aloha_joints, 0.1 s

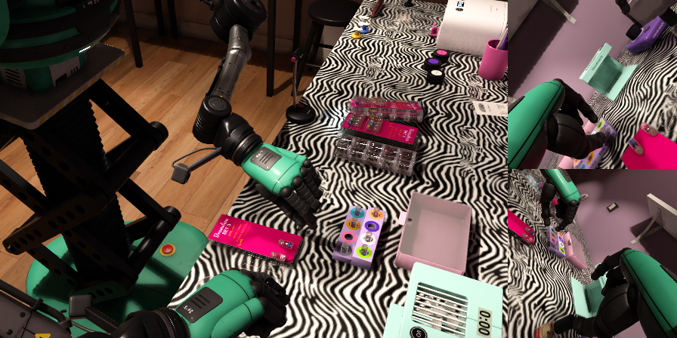R joints -59 116 28 83 26 45 36, 558 -320 115, 48 32 -82, 24 85 47, 40, tips 15 9 125, 15 84 126, 6 43 74, -10 40 66, -22 40 60. L joints 58 16 -85 95 -18 -63 66, 545 -102 70, 58 1 -81, -73 45 -52, 6, tips 15 -31 125, 15 -61 125, 7 -44 74, -10 -40 66, -22 -39 59. Torso joints 230. Camera 658 -595 614, -28 70 -66, 93 37 0
[1.012, 0.272, -1.477, 1.659, -0.311, -1.103, 1.156, 0.07, 0.015, -0.031, 0.125, 0.015, -0.061, 0.125, 0.007, -0.044, 0.074, -0.010, -0.040, 0.066, -0.022, -0.039, 0.059, -1.027, 2.019, 0.483, 1.448, 0.455, 0.781, 0.620, 0.41, 0.015, 0.009, 0.125, 0.015, 0.084, 0.126, 0.006, 0.043, 0.074, -0.010, 0.040, 0.066, -0.022, 0.040, 0.060, 0.230]

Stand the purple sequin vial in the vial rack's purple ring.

[1.042, 0.298, -1.527, 1.686, -0.310, -1.056, 1.066, 0.07, 0.015, -0.031, 0.125, 0.015, -0.062, 0.125, 0.007, -0.044, 0.074, -0.010, -0.040, 0.066, -0.021, -0.039, 0.058, -1.027, 2.019, 0.484, 1.448, 0.455, 0.781, 0.620, 0.41, 0.015, 0.008, 0.124, 0.015, 0.084, 0.126, 0.006, 0.043, 0.074, -0.010, 0.040, 0.066, -0.021, 0.039, 0.059, 0.230]
